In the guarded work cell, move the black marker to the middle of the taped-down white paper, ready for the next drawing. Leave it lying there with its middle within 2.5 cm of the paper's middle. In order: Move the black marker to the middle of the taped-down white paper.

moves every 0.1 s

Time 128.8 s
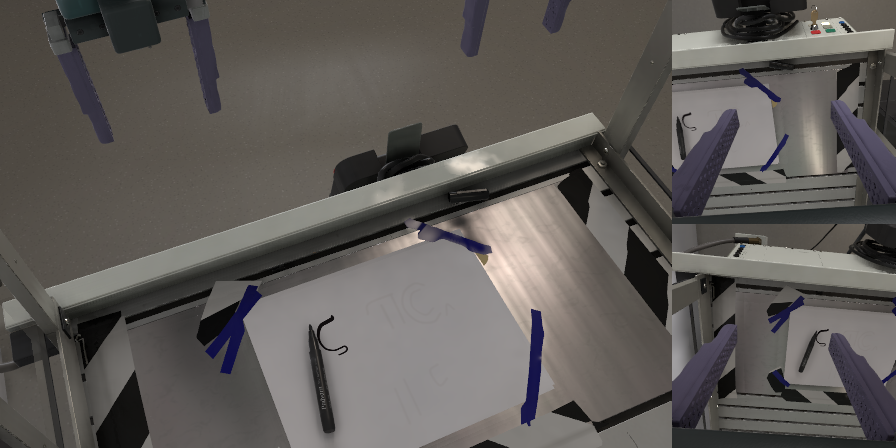C555 R461602351500600500593500537080e422562386 L540608383500600500593500537080e562569429

R500500500500500500460
R505505496498501499500
R514513489494502498500e501501500
R523522481489504497500
R530528475485506496500
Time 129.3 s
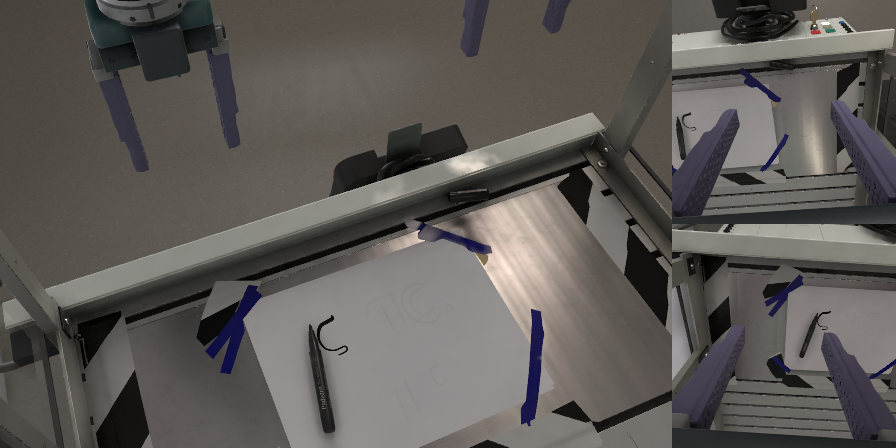C555 R468609345503599489594501533062e424563386 L540608383500600500593500537080e562569429

R533532473484506495500
R535532472483506495500
R535532471483506495500
R535531472483506494500
R531528475484505495500
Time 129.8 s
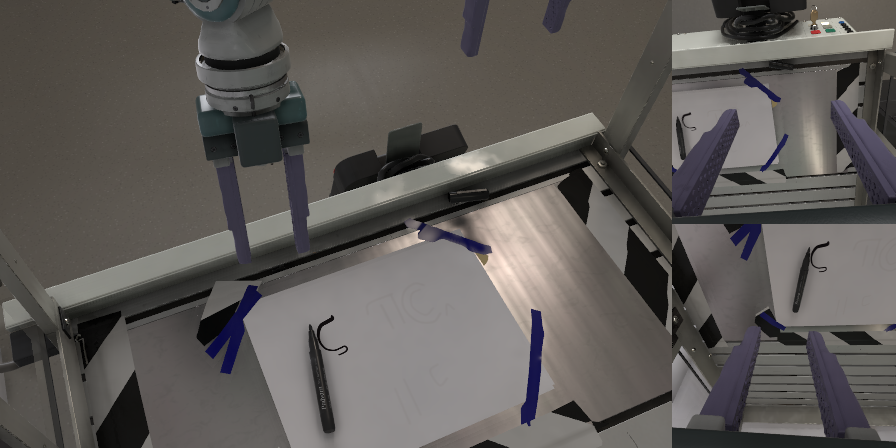C555 R486626330508591460598501522040e433572385 L540608383500600500593500537080e562569429

R525523479487504496500
R516514486491503497500
R507506494
hold
hold
hold
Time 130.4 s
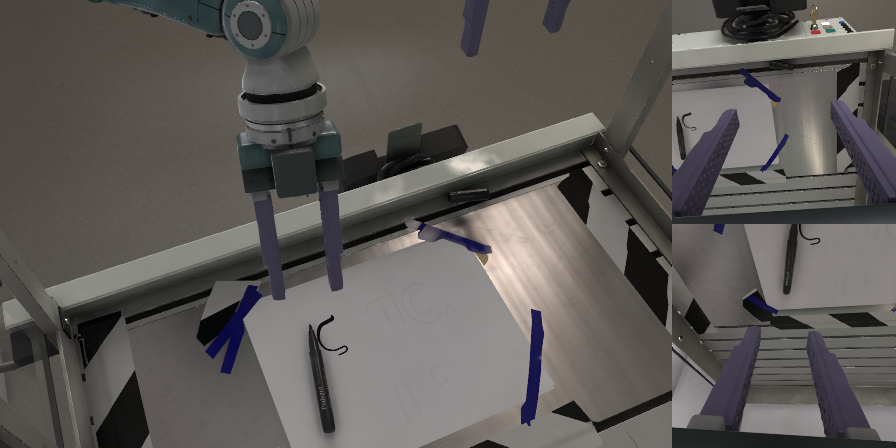C555 R491631326509587451598500519040e439577386 L540608383500600500593500537080e562569429

R500502500 L500502500
R500508500e500509500 L500508500e500508500
R500516500e500517500 L500516500e500516500
R500523500e500522500 L500523500e500522500
R500527500e500524501 L500527500e500525501
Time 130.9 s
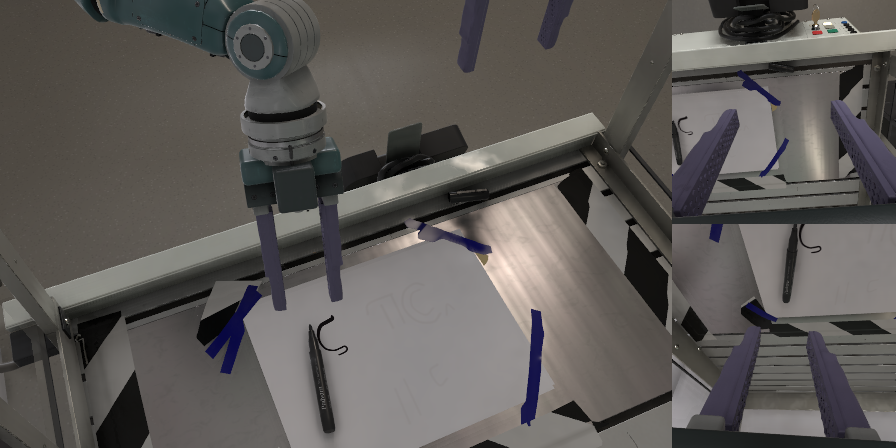C555 R491638326509587451598500519040e439583386 L540614382500600500593500537080e562575429

R500526500e500524501 L500526500e500524501
R500522500e500521500 L500521500e500521500
R500520500e499520500 L500520500e500521500
R500520500e499520500 L500520500e500521500
R500521500e500522500 L500521500e500521500
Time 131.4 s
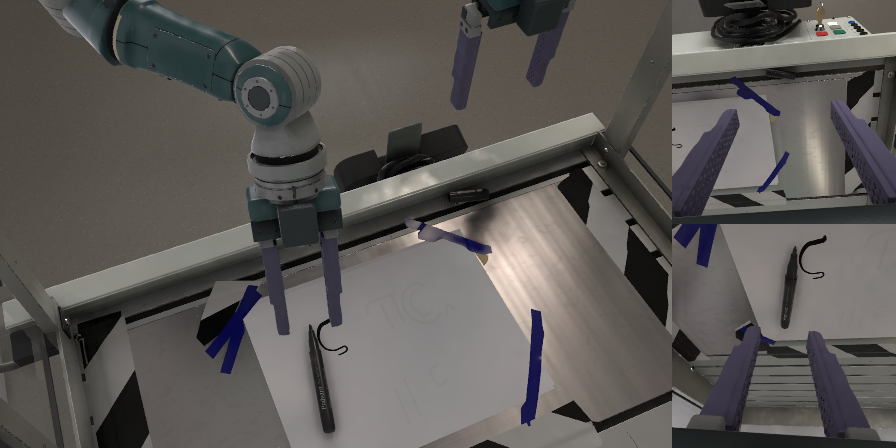C555 R491650326509587451598500519040e439595386 L540627382500600500593500537080e562587429

R500520500e500522500 L500520500e500521500
R500516500e499519499 L500516500e500518499
R500508500e499511499 L500508500e499510499
hold
L500500500
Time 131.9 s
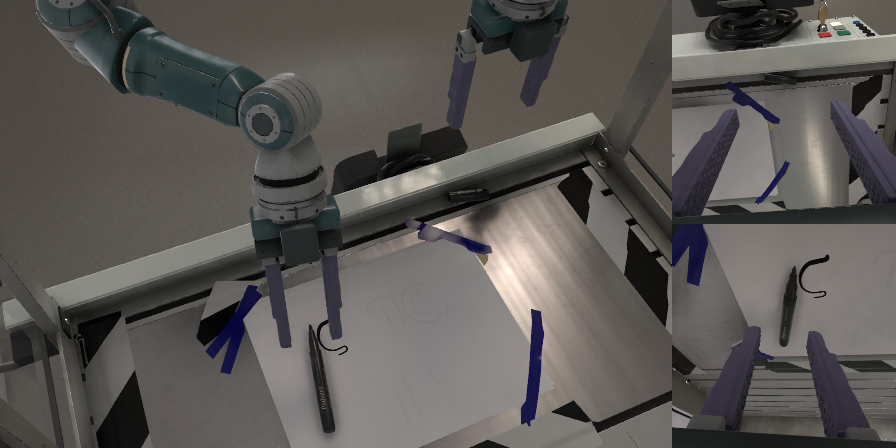C555 R491657326509587451598500519040e439602386 L540633383500600500593500537080e562595429

hold
hold
R503511494
R505520488
R506522488
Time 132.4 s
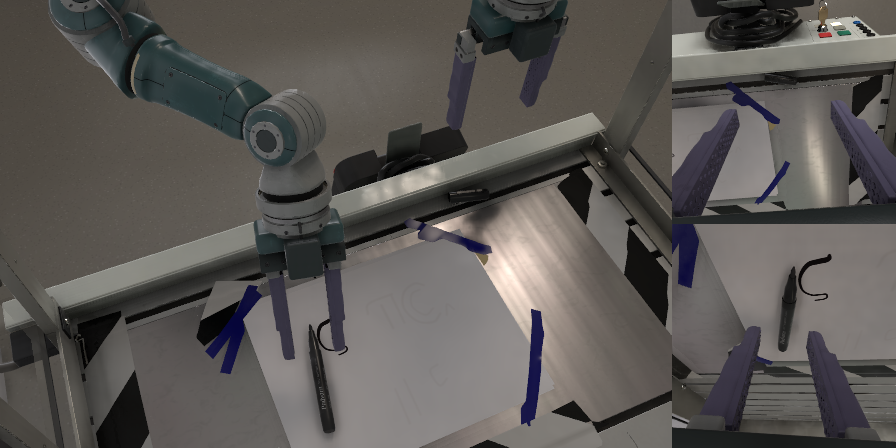C555 R492661323509587451598500519040e443604386 L540633383500600500593500537080e562595429

R504519490
R502515492
R501511494
hold
R501501499
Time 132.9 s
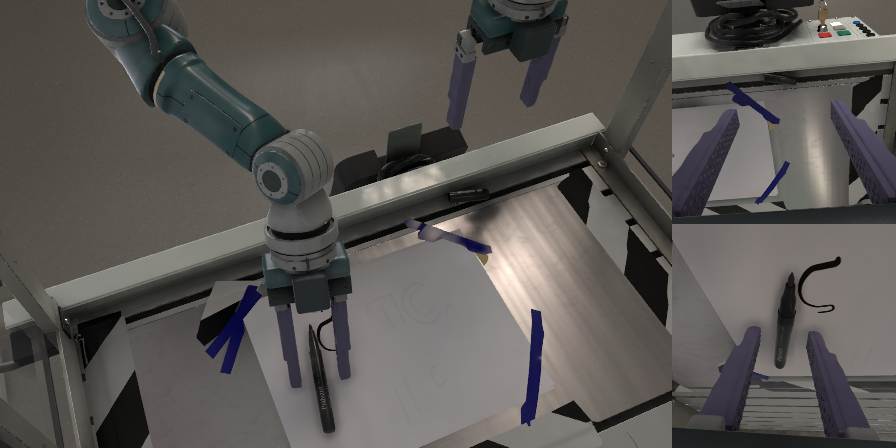C555 R493668320509587451598500519040e449606387 L540633383500600500593500537080e562595429

hold
hold
R500500500500500500460
hold
hold
hold
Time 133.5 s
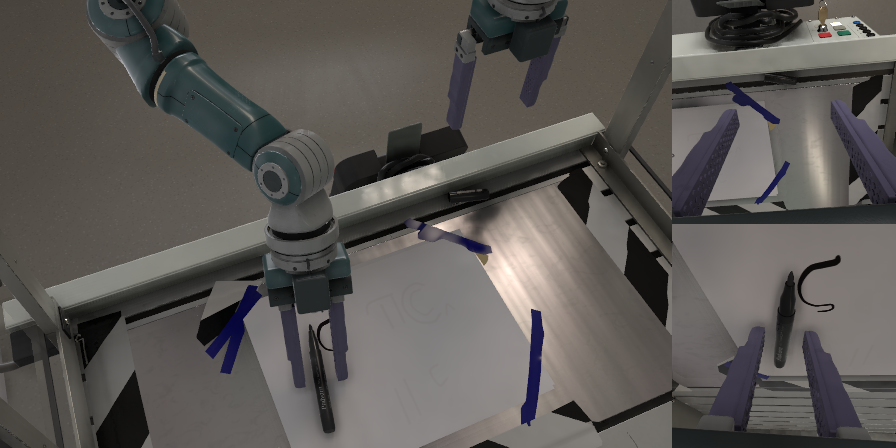C555 R494668319509587451598500519028e449605387 L540633383500600500593500537080e562595429

hold
hold
hold
hold
R500499500
R501493500
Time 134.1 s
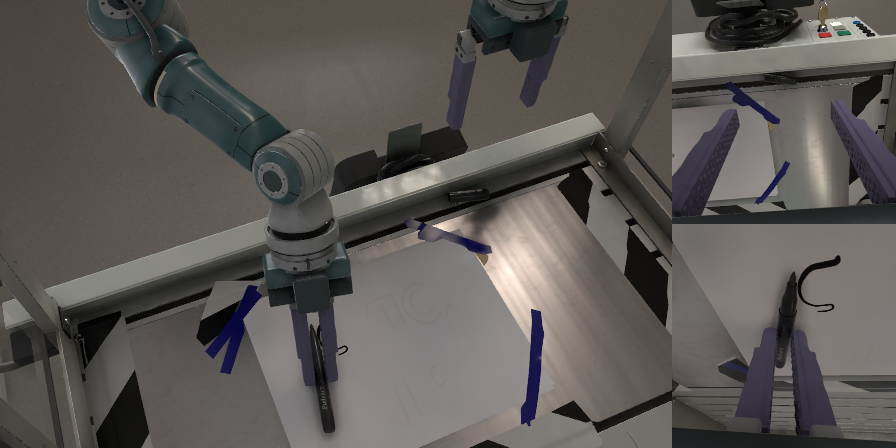C555 R494668319509587451598500519012e449605387 L540633383500600500593500537080e562595429

R502487500
R504483502
R507483503
R505490503
hold
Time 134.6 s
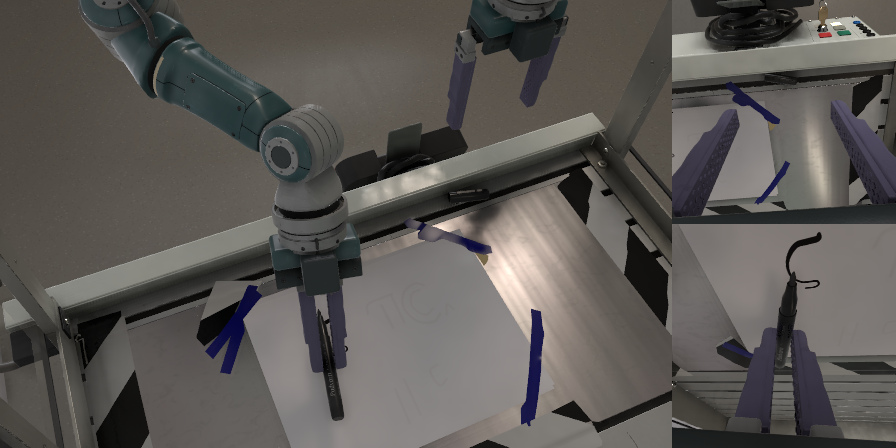C555 R496661321509587451598500519012e449602386 L540633383500600500593500537080e562595429

R500499500
hold
hold
hold
R512500505
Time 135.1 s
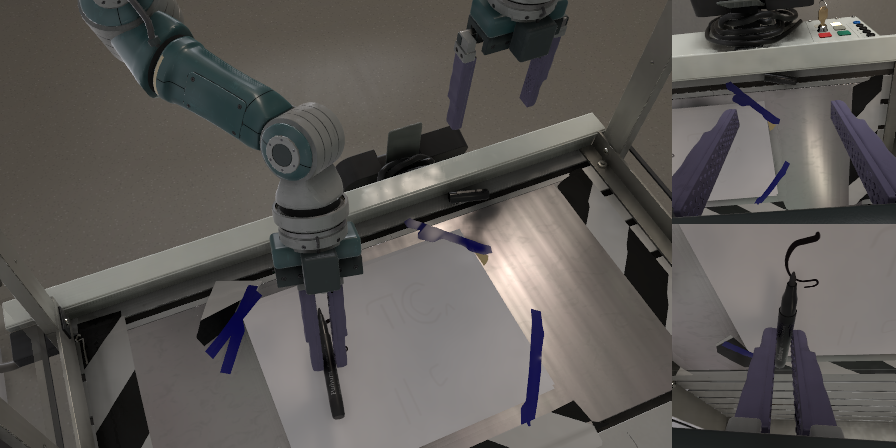C555 R496660321509587451598500519012e449602386 L540633383500600500593500537080e562595429

R525500511
R535503516
R537507517
R528513513
R516517508
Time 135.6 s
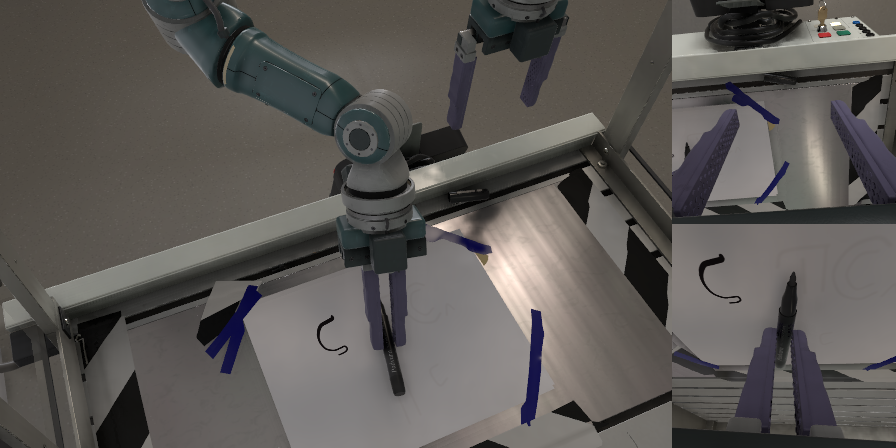C555 R512664328509587451598500518012e462603390 L540633383500600500593500537080e562595429

R507515503
R503509500
R501505500
R500502500
hold
hold
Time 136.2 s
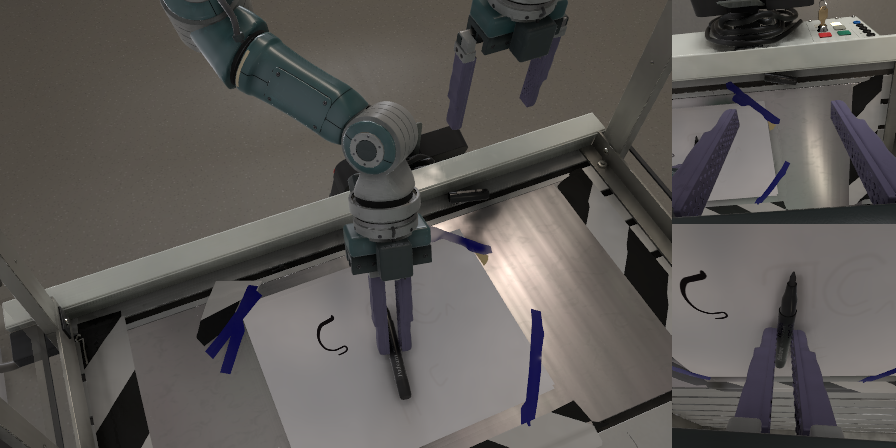C555 R513668328509587451598500519012e466604392 L540633383500600500593500537080e562595429

R500500500500500500528
hold
hold
hold
hold
hold
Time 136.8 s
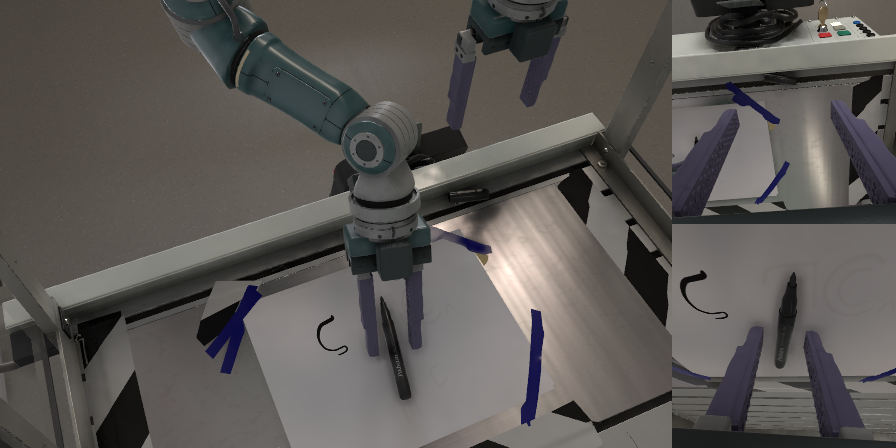C555 R513668328509587451598500519039e466604392 L540633383500600500593500537080e562595429

R500498501
R499487503
R499475506
R497463512
R497458519
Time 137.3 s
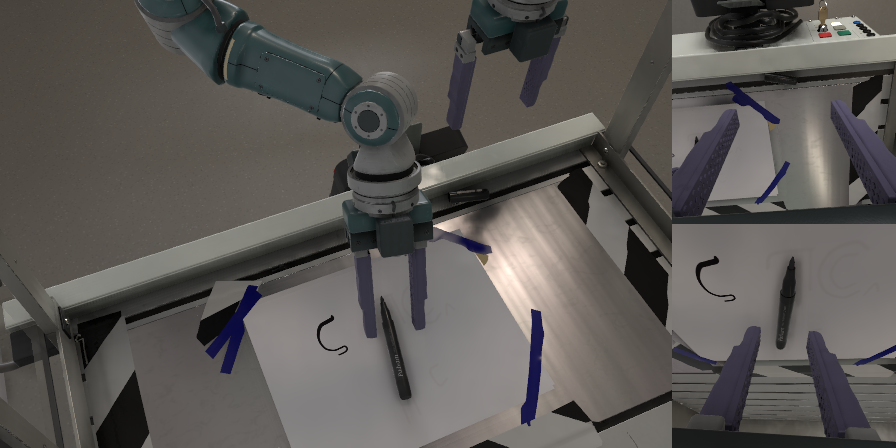C555 R513658331509586451598500519040e459601389 L540633383500600500593500537080e562595429

R496462520e482490492
R496472517
R498485510
R500494503
hold
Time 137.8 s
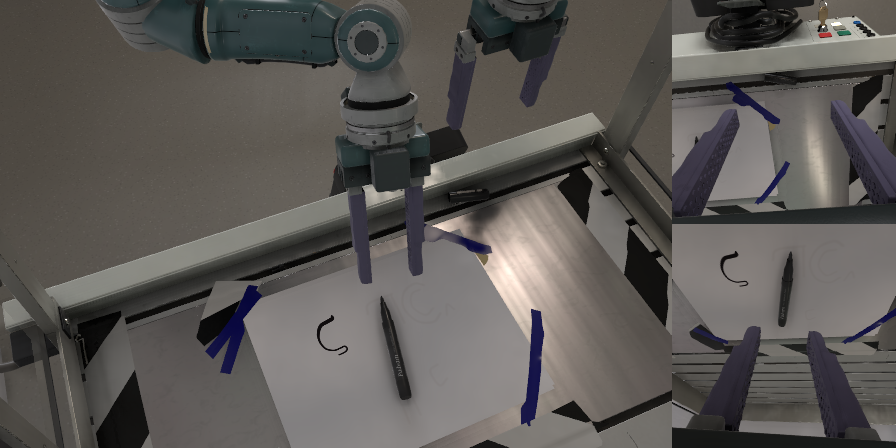C555 R511646338509586451598500519040e454598386 L540633383500600500593500537080e562595429

R500500500
hold
hold
hold
hold
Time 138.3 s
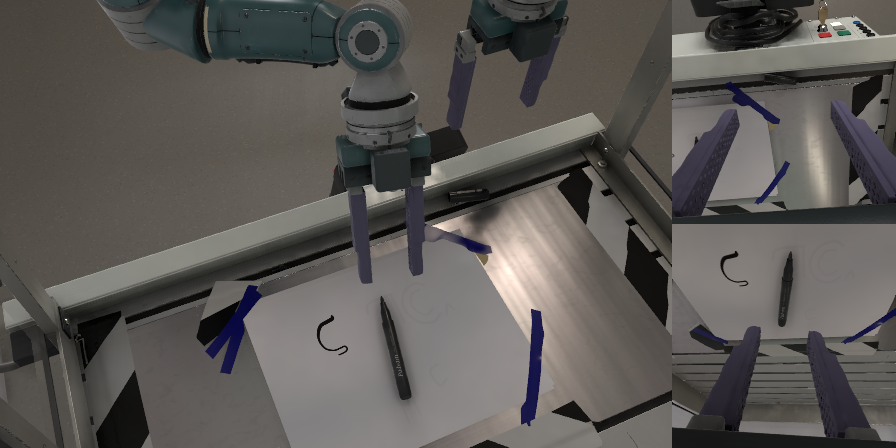C555 R511646338509587451598500519040e454598386 L540633383500600500593500537080e562595429

hold
hold
hold
hold
hold
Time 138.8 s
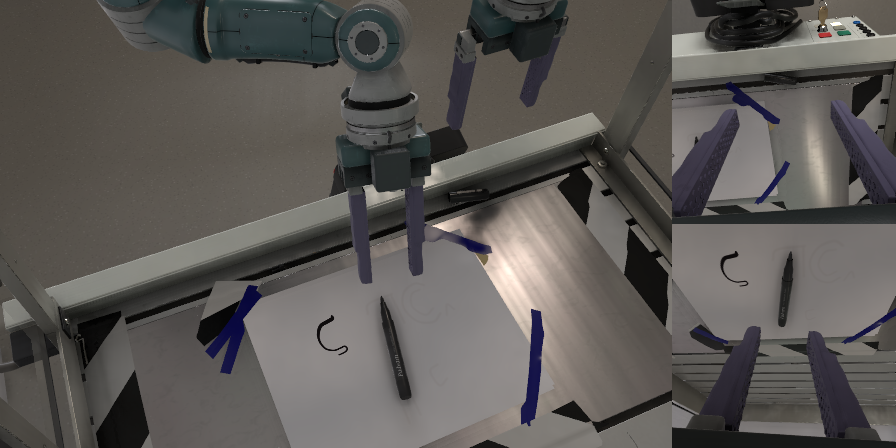C555 R511646338509587451598500519040e454598386 L540633383500600500593500537080e562595429

done
